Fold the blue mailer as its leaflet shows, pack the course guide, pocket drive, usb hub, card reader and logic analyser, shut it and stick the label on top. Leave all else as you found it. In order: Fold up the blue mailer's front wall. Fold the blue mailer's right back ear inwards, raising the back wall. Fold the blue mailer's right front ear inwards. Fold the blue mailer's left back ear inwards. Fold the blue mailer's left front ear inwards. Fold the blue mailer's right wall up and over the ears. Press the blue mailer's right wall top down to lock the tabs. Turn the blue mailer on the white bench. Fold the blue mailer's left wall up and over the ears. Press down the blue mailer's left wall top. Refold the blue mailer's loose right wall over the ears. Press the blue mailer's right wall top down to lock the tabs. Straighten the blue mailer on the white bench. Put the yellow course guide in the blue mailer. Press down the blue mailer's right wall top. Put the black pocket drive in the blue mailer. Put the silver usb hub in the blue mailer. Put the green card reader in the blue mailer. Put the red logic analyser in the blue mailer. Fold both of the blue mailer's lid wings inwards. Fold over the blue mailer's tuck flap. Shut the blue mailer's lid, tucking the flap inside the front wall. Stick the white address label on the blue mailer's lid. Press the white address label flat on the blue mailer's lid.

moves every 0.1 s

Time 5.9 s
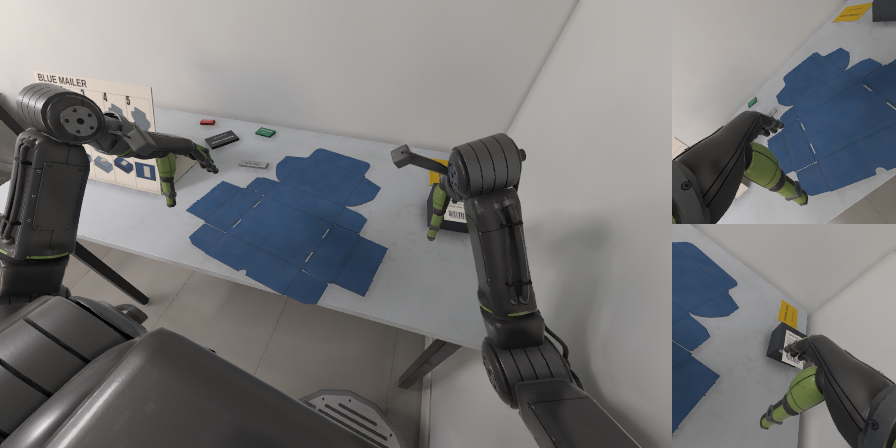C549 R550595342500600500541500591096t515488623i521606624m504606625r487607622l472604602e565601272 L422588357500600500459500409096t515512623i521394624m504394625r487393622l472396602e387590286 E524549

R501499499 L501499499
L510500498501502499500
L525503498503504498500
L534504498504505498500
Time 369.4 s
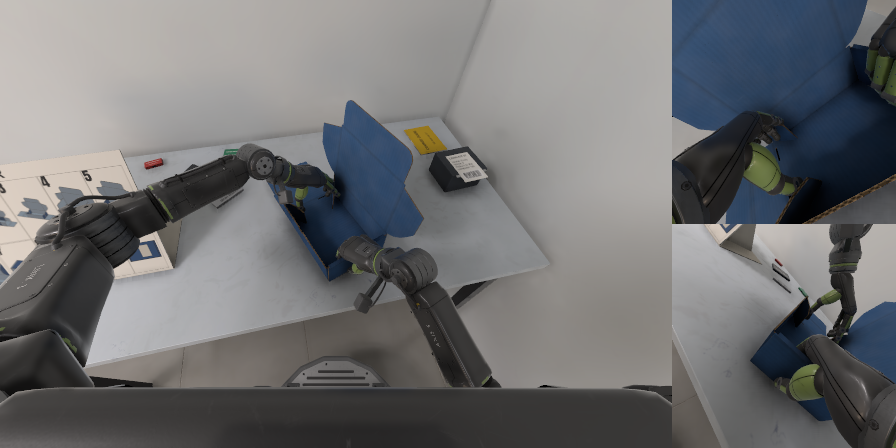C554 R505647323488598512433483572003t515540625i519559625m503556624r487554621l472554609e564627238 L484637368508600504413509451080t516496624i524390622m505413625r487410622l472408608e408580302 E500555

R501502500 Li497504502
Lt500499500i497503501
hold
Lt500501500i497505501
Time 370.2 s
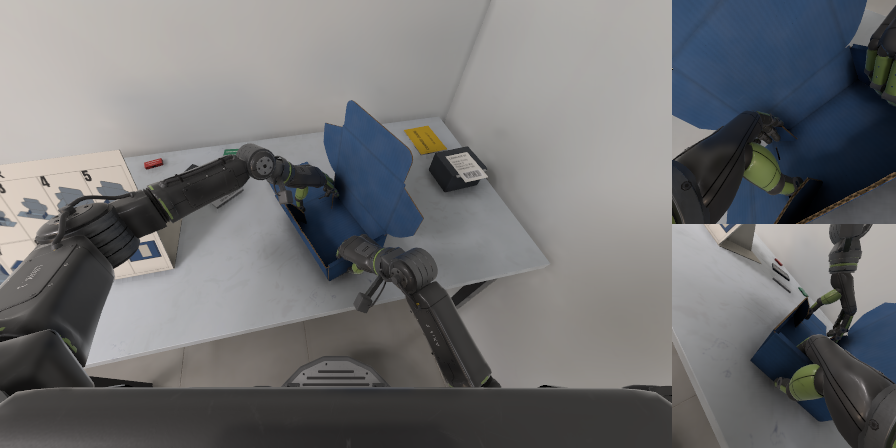C554 R506647323488599512433483572003t515540625i519559625m505557625r487554621l472554609e564627239 L484637368508600504413509452078t516496625i522392623m505413625r487410622l472408608e408580302 E500555

L496500505
L495499507
L495498508
Rt497537479i500474487m500491496 L495498508
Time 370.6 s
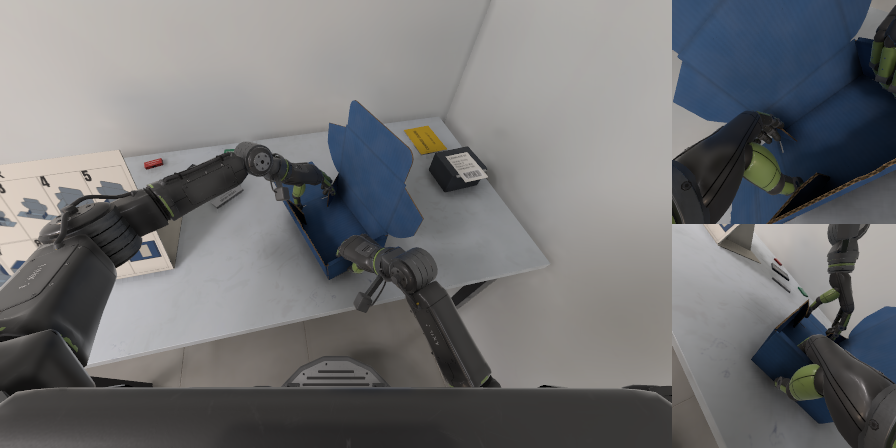C554 R506647323488598513433483572003t515540624i519560625m505557625r487554621l472554609e564627239 L482637370508600504413509452077t516496625i522395624m505413625r487410622l472408608e408580302 E500555

L495498509
L495499508
Rt496536480i498475488 L495500508i501497500
L495500509i501497500m501497500
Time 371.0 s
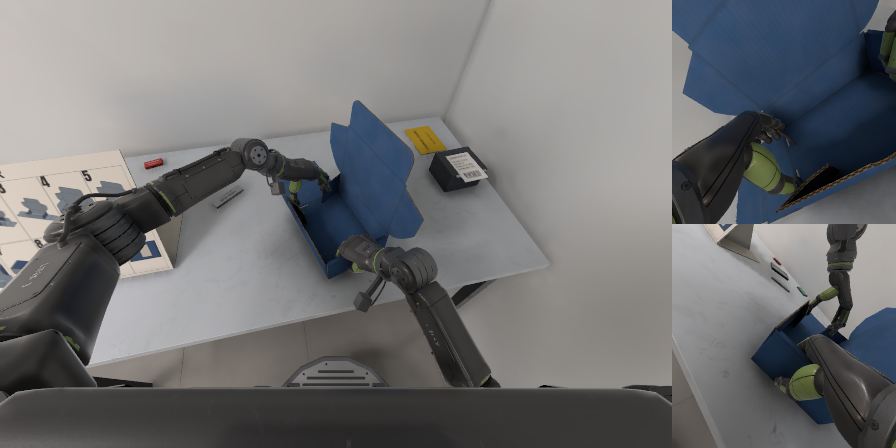C554 R506647323488598513434483573003t515540624i522560626m505557625r488553621l472554609e564627239 L479637374508600504413509452076t516496625i522397625m506412625r487410622l472408608e410580303 E500555

L495500508500500500500i501497499
L495499508i500493497m501499500
L495497507i499490496
L498490504i498491496
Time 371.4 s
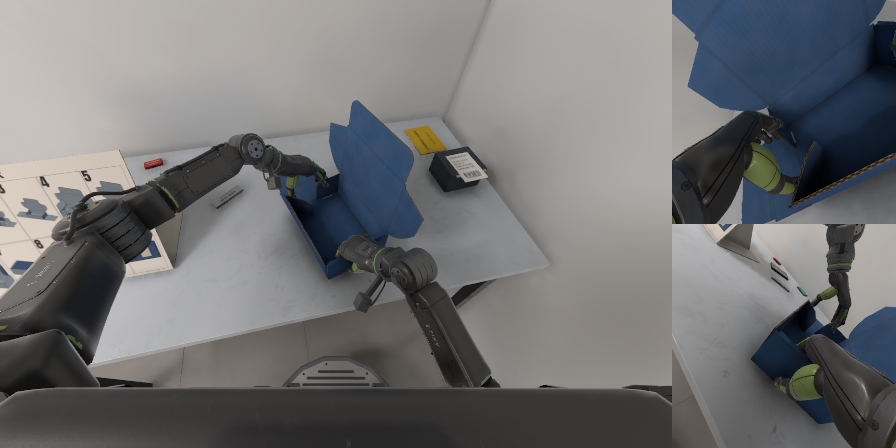C554 R506647323488598513434483573003t515540624i522560626m505557625r488553621l472554609e563627238 L477637378508600504413509452080t516496625i523392623m506411625r487410622l472408608e412580304 E500555

L500484502
L500481500i499504502
L497479500501500499500i499503501e493489502
L488473502503503495500i499501500
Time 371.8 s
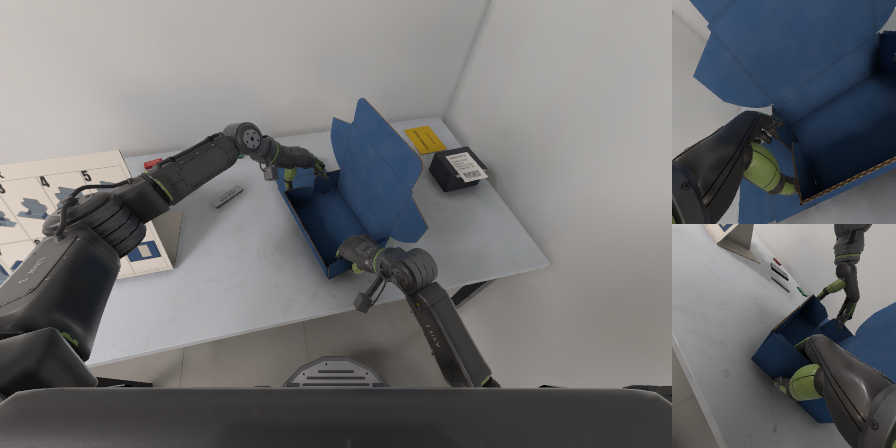C554 R506647323488598513434482573003t515540625i522559625m505556625r488553621l472554609e563627238 L476630379508600505412510453080t516497624i524393624m506411625r487410622l472408608e410576304 E500555

L481471503504505492500i497500500
L485481502i495497499
Rt497538479i497478489m500492497 L494492500501501498500i492495498
L500497500500500499500i490493496
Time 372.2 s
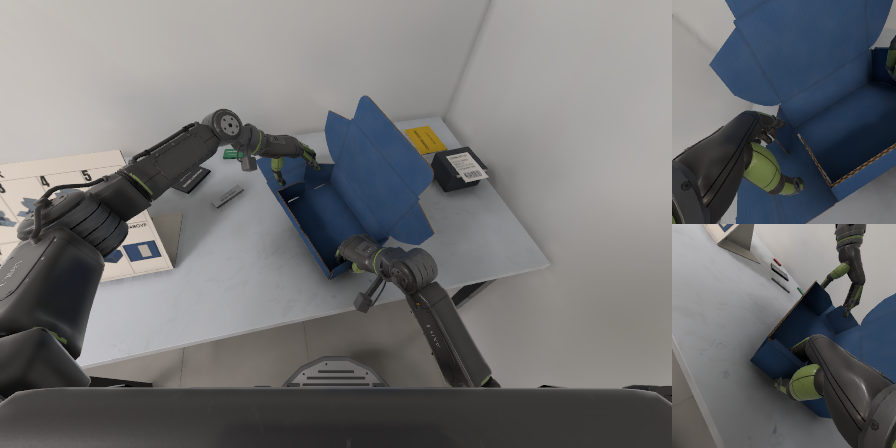C554 R506647323488598513433482572003t514539625i523558625m505556625r488554621l472554609e564627238 L471623379515599508411517458080t516497624i526394624m505410625r487410622l472408608e406575302 E500555

Ri496479491 Li490491495
Ri495481492 Li490489495
Ri493483492m500493497 L501499500i490492496
L500505501i490493496
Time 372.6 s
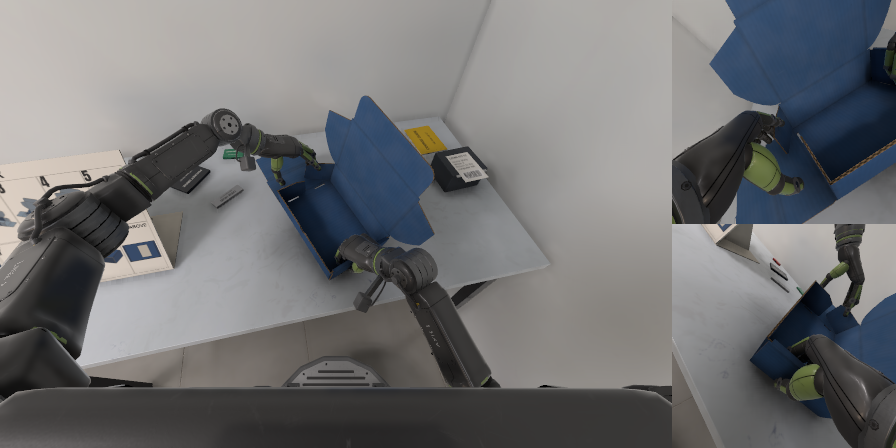C554 R506647323488598513434482573003t514539625i524558625m504556625r488554621l472554609e564627238 L471623379515599508411517459082t516497624i525392623m504408625r487410622l472408608e406575303 E500555

Rt499538479i496478490r500495497 L500511502i490492495
Rt500537480i498476489 L499513502i490493496
L499514502i490493496
L499514502i490493496
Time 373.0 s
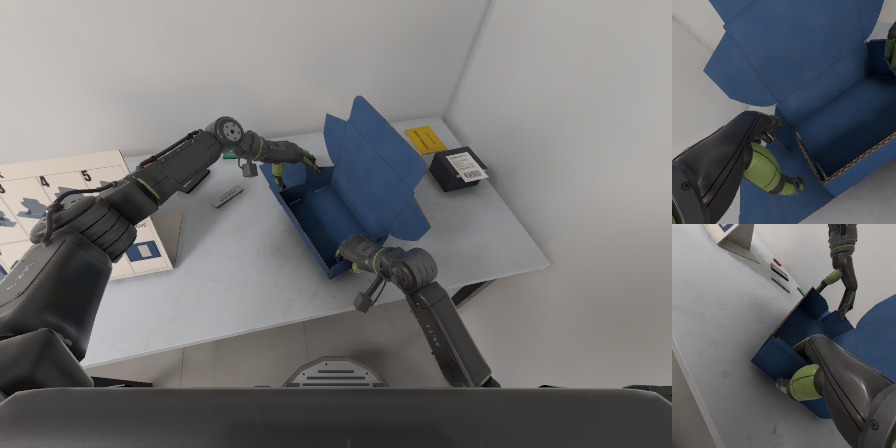C554 R506647323488598513433482572004t513540625i523559625m504557625r486554621l472554609e564627238 L471629380516598507411517459083t516497624i523390623m504408625r487410622l472408608e408578302 E500555

Rt501537480i496477489m501491496r501495498 L499515502
L499514502i491496497
L500513502i492498498
L503508499i493500499
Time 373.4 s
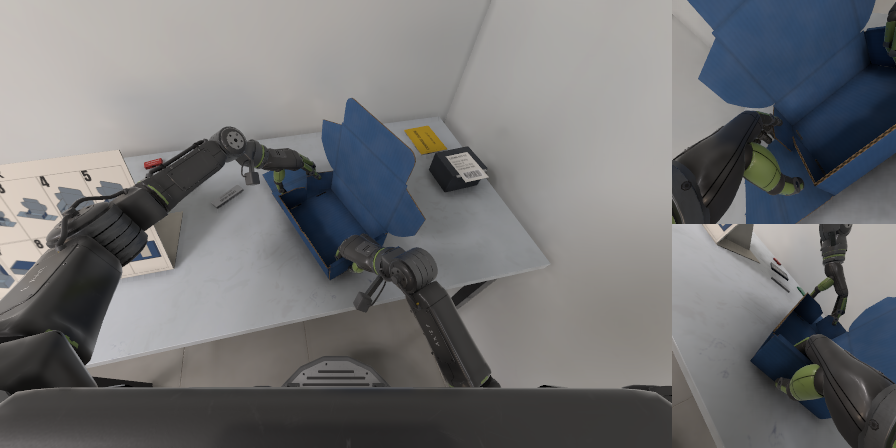C554 R506647323488598513433482573004t513540625i524559625m505557625r486555621l472555609e564627238 L470635381516598507411518459083t516497624i522389622m504408625r487410622l472408608e410581302 E500555

L506504495i494503501
R500502497 L507501494i496507503
L506501494i498507503
Ri496476489l501498500 L504501496i500507503
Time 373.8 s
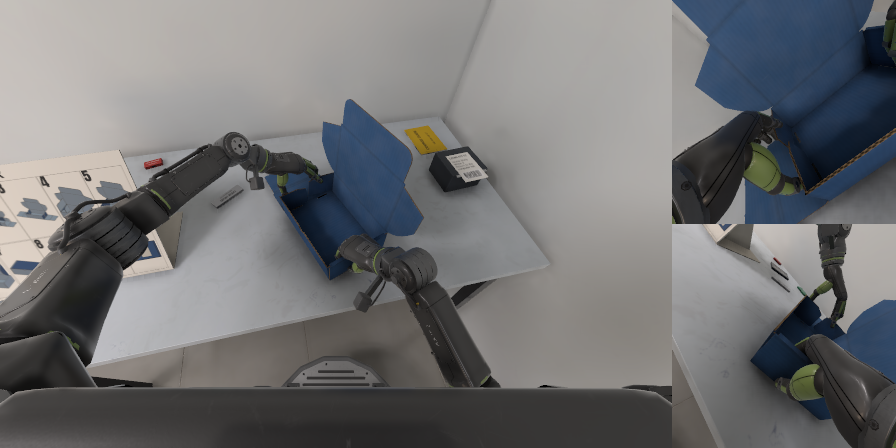C554 R506647323488598513433483573004t514540625i524559625m505557625r486555621l472555609e564627238 L473636379516598508411518458079t516497624i520393624m505412626r487410622l472408608e409582301 E500555

Li502504502
Rt501536481i497475488 Li503501500
Rt502536481i500474487r502494497 Li504496499
Li503492497m498509500
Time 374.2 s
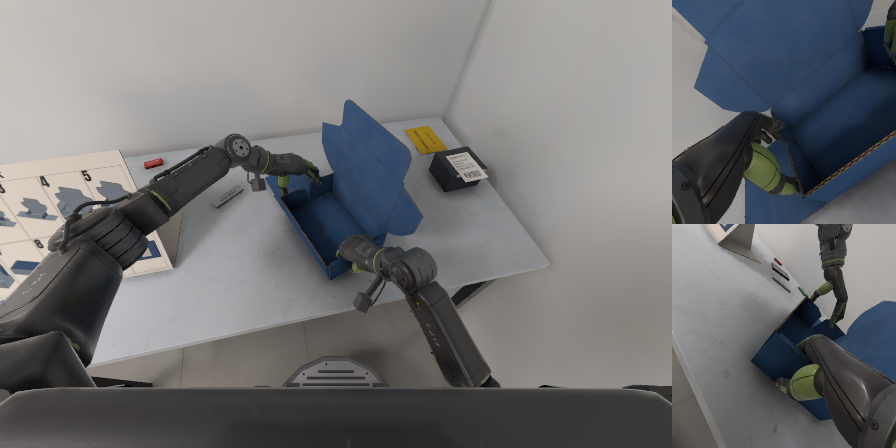C554 R506647323488598512433483572004t513540624i521559625m505557625r486555621l472554609e564627238 L473637379516598508411518457077t516497624i524397625m506411625r487410622l472408608e409582301 E500555

Li500492497m498513500
Li498494497
Li498499499m499505500
Li499500500
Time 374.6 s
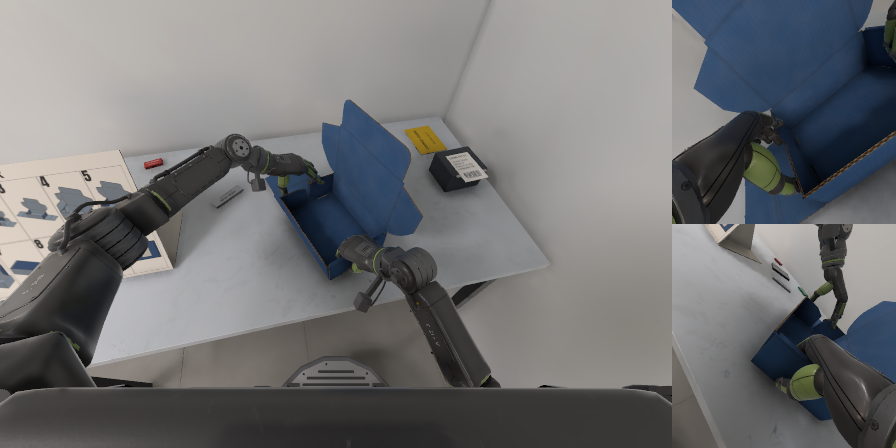C554 R506647323488599512433483572004t513540624i520559625m505557625r487555621l472554609e564627238 L473637379516598508411518457074t516497624i523392623m504424625r487410622l472408608e409582301 E500555

Li499499500
Rt503536481
hold
Li499499500
hold
